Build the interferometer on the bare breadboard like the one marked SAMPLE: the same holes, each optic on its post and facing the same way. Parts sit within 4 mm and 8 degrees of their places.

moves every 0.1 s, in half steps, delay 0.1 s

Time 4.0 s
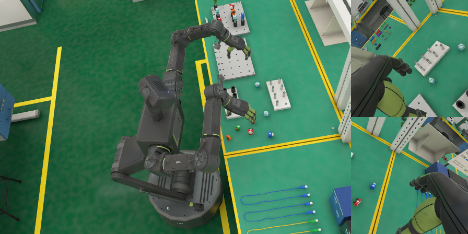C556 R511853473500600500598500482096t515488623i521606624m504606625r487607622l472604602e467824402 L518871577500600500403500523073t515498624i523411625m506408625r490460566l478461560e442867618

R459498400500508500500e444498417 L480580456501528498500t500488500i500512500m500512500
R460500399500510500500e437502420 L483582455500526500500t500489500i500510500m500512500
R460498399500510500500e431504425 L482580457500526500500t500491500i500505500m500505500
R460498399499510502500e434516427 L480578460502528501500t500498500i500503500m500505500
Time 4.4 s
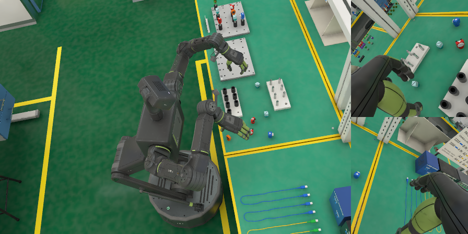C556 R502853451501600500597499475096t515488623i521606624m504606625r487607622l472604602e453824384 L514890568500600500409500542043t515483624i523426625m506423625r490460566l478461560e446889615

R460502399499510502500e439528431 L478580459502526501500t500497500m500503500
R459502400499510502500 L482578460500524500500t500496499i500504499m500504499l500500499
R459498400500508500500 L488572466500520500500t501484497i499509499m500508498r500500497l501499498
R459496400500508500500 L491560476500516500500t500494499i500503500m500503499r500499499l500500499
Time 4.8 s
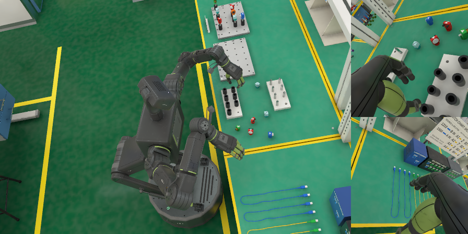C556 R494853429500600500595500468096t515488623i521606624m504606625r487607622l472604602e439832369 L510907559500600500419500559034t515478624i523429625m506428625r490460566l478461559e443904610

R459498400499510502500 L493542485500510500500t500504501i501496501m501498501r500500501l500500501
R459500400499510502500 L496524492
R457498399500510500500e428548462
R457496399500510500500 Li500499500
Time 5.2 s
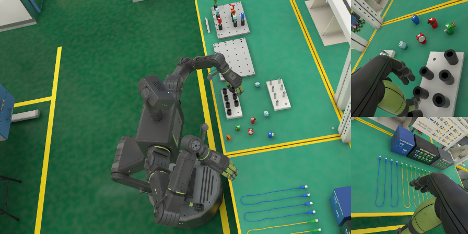C556 R486853410500600500593500462096t515488623i521606624m504606625r487607622l472604602e428841361 L509916556500600500423500564034t515477624i524428626m507428625r490460566l478461560e441909609

R459496403499510502500
R461498407499508502500
R465498412499508502500
R472500427499508502500
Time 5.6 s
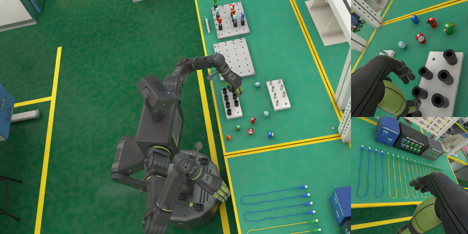C556 R476853386500600501589500455096t515488623i521606624m504606625r487607622l472604602e412854354 L509916556500600500423500564037t515479624i524427626m507427625r490460566l478461560e440909609

R481500449498506499500
R488500472
R495498489
hold
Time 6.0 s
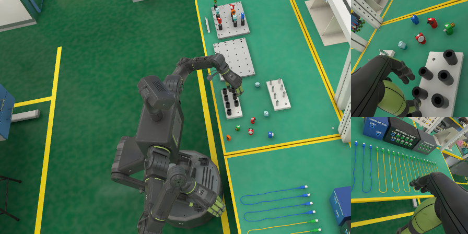C556 R472853376500600500588500452096t515488623i521606624m504606625r487607622l472604602e409858353 L509915556500600500423500564037t515479624i524427626m507427625r490460566l478461560e440909609

hold
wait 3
R503498500
hold
R502498501
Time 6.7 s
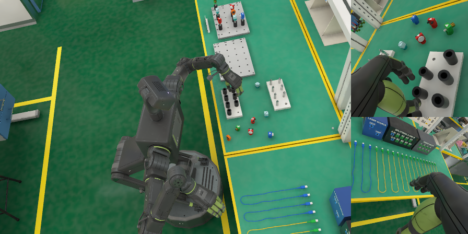C556 R472853376500600500588500452096t515488623i521606624m504606625r487607622l472604602e409858353 L509916556500600500423500564037t515479624i524427626m507427625r490460566l478461560e440909609

hold
hold
L500512503
L502526504
L502530504
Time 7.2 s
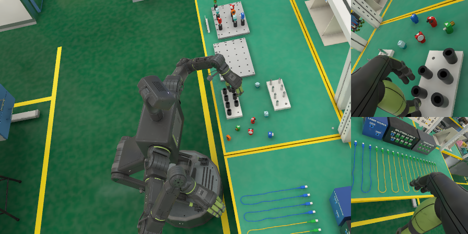C556 R472853376500600500588500452096t515488623i521606624m504606625r487607622l472604602e409858353 L509918557500600500423500564037t515479624i524427626m507427625r490460566l478461560e439910608

L502528501
L500526500
L500522500
L500512500
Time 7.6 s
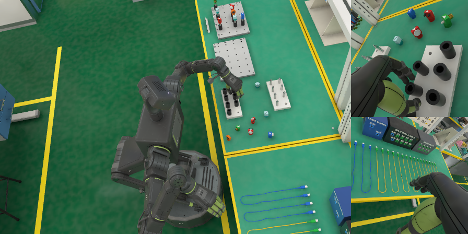C556 R472853376500600500588500452096t515488623i521606624m504606625r487607622l472604602e409858353 L509924557500600500423500564037t515479624i524427626m507427625r490460566l478461560e436914606

hold
hold
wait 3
L503498500
hold
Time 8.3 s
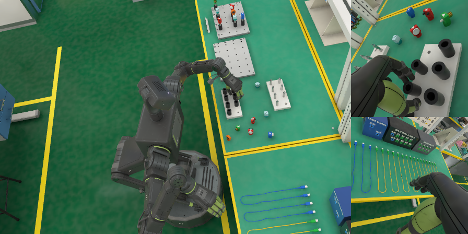C556 R472853376500600500588500452096t515488623i521606624m504606625r487607622l472604602e409858353 L509925557500600500423500564037t515479624i524427626m507427625r490460566l478461560e436914606

hold
hold
Lt500488500i500512500m500512500
Lt500494499i500503499m499503499r500500499l500500499
Lt500496500i500504500m499504500l501500500
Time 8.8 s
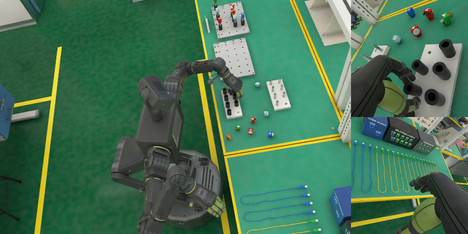C556 R472853376500600500588500452096t515488623i521606624m504606625r487607622l472604602e409858353 L509925557500600500423500564023t515472624i524434626m507434625r490460566l478461560e436914606

Lt500496500i500505500m500505500
Lt500497500i500504500m500504500
Lt500496500i500505500m500505500
Lt500494498i499503499m500503499l500500499
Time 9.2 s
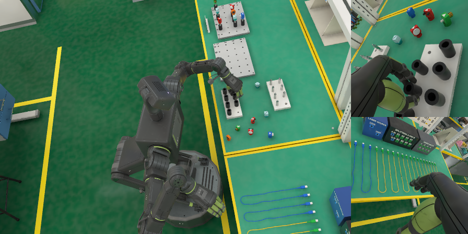C556 R472853376500600500588500452096t515488623i521606624m504606625r487607622l472604602e409858353 L509925557500600500423500564019t515471625i524437626m506436626r490460566l479461560e436914606

Lt501486496i498507498m500506497r500499498l500500498
Lt502479492i498510496m500510495r500500497l500500497
Lr500500497
Lt502483494i499509497r500500497l501499497
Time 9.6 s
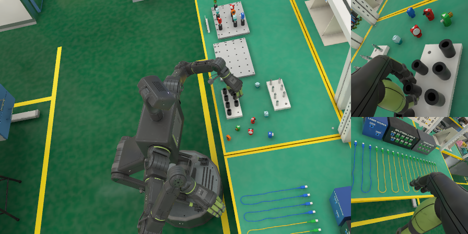C556 R472853376500600500588500452096t515488623i521606624m504606625r487607622l472604602e409858353 L509925557500600500423500564016t515468624i524438625m507437625r490460563l479461557e436914606

Lt501487496i499507498m499508497r500500497
Lr500500497l501499498
Lt501486496r500500497l500500498
Ll500500498
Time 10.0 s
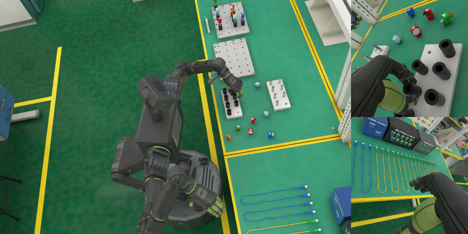C556 R472853376500600500588500452096t515488623i521606624m504606625r487607622l472604602e409858353 L509925557500600500423500564016t515469624i524438625m506437625r491460560l479460554e436914606

L502490501r499499498l500500498
L502476501
L504458508
L506440519r500499499l500499499
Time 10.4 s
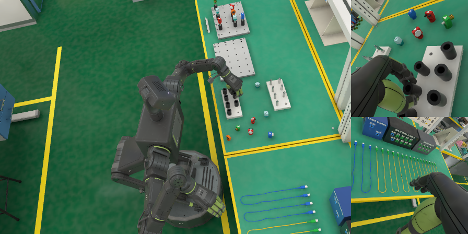C556 R472853376500600500588500452096t515488623i521606624m504606625r487607622l472604602e409858353 L509920557500600500423500564016t515469624i524438625m506437625r490459558l479460552e438911608

L506440542
L514454569
L519476589r500499499l500499499
L522498598
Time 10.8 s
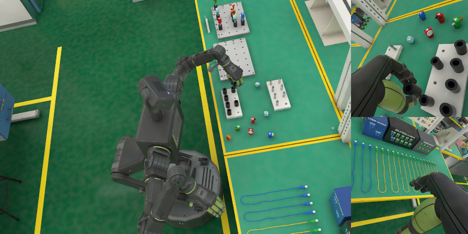C556 R472853376500600500588500452096t515488623i521606624m504606625r487607622l472604602e409858353 L512910571500600500423500564016t515469624i524438625m506437625r490458557l478459551e440906610

L523512601r500499499
L523516601t501484495i499507498r500499499
L524516602t501482494i499508497m500510496
L524514602t502480493i498509497
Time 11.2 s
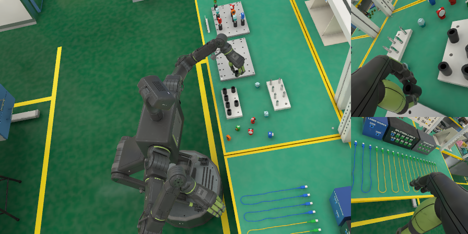C556 R472853376500600500588500452096t515488623i521606624m504606625r487607622l472604602e409858353 L517913594500600499423501564016t515469624i524439625m506437625r490457556l478458551e439906610

L525514598
L523518591m499511496
L516522569
L509522541
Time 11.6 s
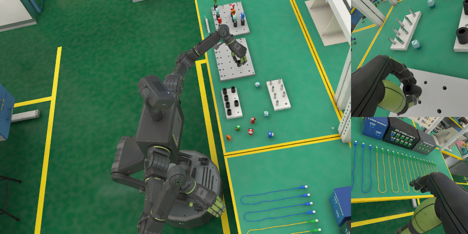C556 R472853376500600500588500452096t515488623i521606624m504606625r487607622l472604602e409858353 L521917613500600499423501564016t515469624i523439625m506437625r490457556l478458551e441901612

L505518521
Lt502483495i499508498m500509496
Lt501486497i499506499m500508497
Lt501486496
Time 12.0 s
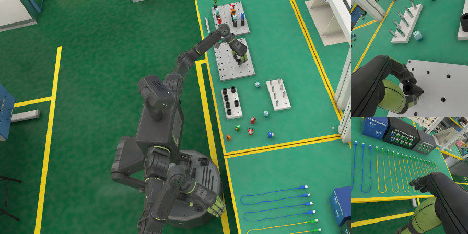C556 R472853376500600500588500452096t515488623i521606624m504606625r487607622l472604602e409858353 L522920616500600500423500564016t515469624i524439625m506437625r490457556l478458551e441901612

Li499506498
L501500498500502500500t501486496m500507497
Lt501488496i499505498
L498498496
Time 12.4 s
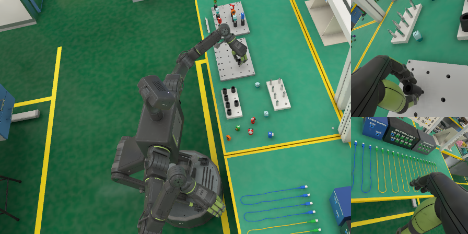C556 R472853376500600500588500452096t515488623i521606624m504606625r487607622l472604602e409858353 L522920616500600500424500564016t515469624i524438625m506437625r490457556l478458551e442901612

L494496491t501487496
L496502492t502486496i499506498m500508497
L498508496
L498514499
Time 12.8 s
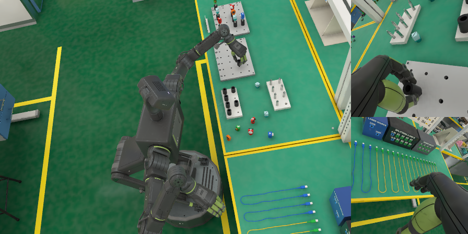C556 R472853376500600500588500452096t515488623i521606624m504606625r487607622l472604602e409858353 L521921615500600500424500564016t515469624i524439625m507437625r490457556l478458551e441903611

L500514500
L500508500
Lt501483495i499507498m499509496
Lt502481494m499510496
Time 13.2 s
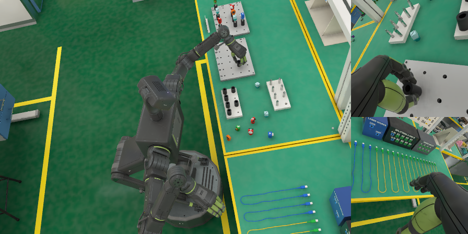C556 R472853376500600500588500452096t515488623i521606624m504606625r487607622l472604602e409858353 L521922615501600500424501564016t515469624i524439625m506437625r490457556l478458551e440904611

Lt502479493i499509497m499511495
hold
L501498498t502480493
L501490498
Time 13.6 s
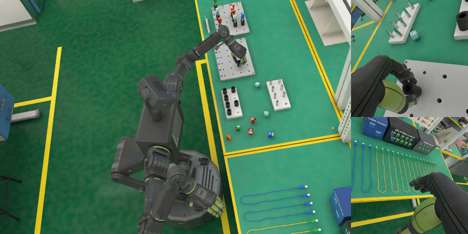C556 R472853376500600500588500452096t515488623i521606624m504606625r487607622l472604602e409858353 L521922615500600500424500564015t515469624i524439625m506437625r490457556l478458551e440903611

L501484498t501483494i498506498m500509496
L500482500t501486496i499505499m500507497
L500488500
Lm500508497
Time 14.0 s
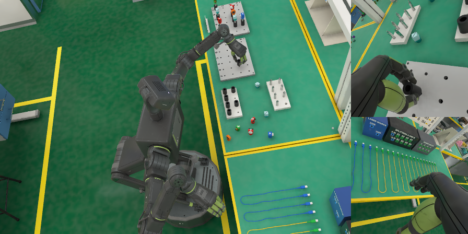C556 R472853376500600500588500452096t515488623i521606624m504606625r487607622l472604602e409858353 L521919615500600500423500564016t515469624i524438625m506437625r490457556l478458551e441902612

hold
hold
L501506498
L503514500
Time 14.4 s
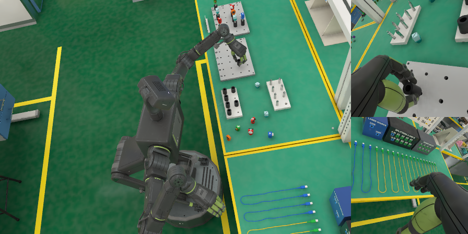C556 R472853376500600500588500452096t515488623i521606624m504606625r487607622l472604602e409858353 L521920615500600500424500564016t515469624i524439625m506437625r490457556l478458551e441902612

L503518500
L501514498
L500508500
hold
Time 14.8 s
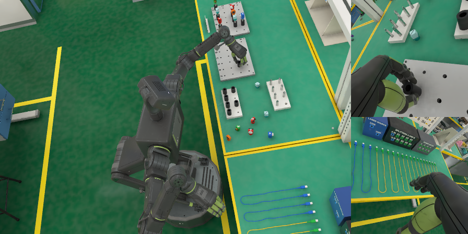C556 R472853376500600500588500452096t515488623i521606624m504606625r487607622l472604602e409858353 L521923615500600500424500564016t515469624i524439625m506437625r490457556l478458551e441904611

hold
hold
L501504498
L501510498
L501508498
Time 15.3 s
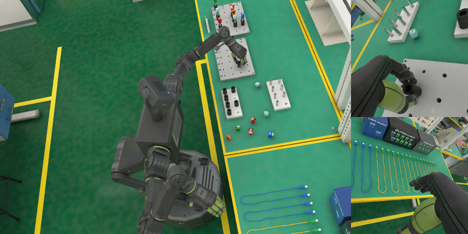C556 R472853376500600500588500452096t515488623i521606624m504606625r487607622l472604602e409858353 L521925615500600500423500564016t515469624i524439625m506437625r490457556l478458551e440905611

hold
Lt502484495i498507498m500509497
Lt502482494i498508497m500510496
Lt501485496i499506498m500508497
Lt500495499i500502500m500503499
Lt500501500i500498500m500499500
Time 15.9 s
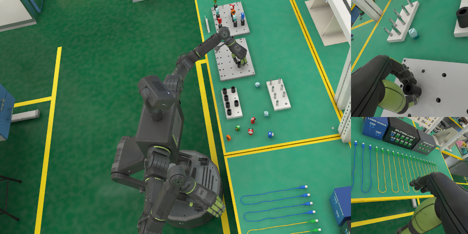C556 R472853376500600500588500452096t515488623i521606624m504606625r487607622l472604602e409858353 L521925615500600500423500564016t515469624i524439625m507437625r490457556l478458551e440905611

Lt500503500i500496500m500496500
Lt500505500i500494500m500495500
Lt500509500i500489500m500490500r500502504l500502504
Lt500507500i500492500m500494500r500501503l500501503
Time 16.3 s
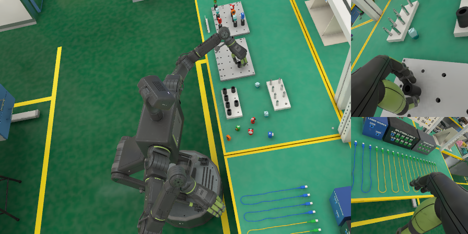C556 R472853376500600500588500452096t515488623i521606624m504606625r487607622l472604602e409858353 L521925615500600500424500564029t515475624i524432625m507431625r490458556l478459551e440905611

Lt500504500r500502507l501502506
Lr500501504l500501503
Ll500500503
L500494497r500500502l500500502
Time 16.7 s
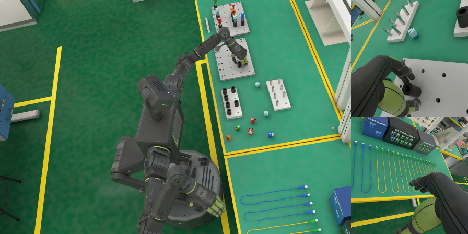C556 R472853376500600500588500452096t515488623i521606624m504606625r487607622l472604602e409858353 L521925615500600500424500564037t515479624i524427625m507427625r490460562l478460557e440905611

L498476496
L495458489r500500502
L487454456r500500502l501500501
L480462423
